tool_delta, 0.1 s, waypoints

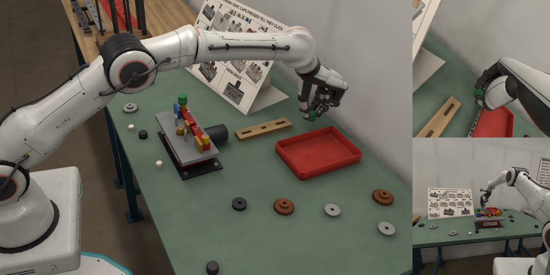R 320 690 965, 0 100 0, 84 -1 55, 16, tips 21 46 177, 34 82 178, 9 85 178, -14 59 80, -31 59 73. Base. Camera 755, 0 64 77, 100 0 0

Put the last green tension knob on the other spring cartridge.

R496490475501500501486t502513496i499493498m500493497r500501499l501500500 B500501500
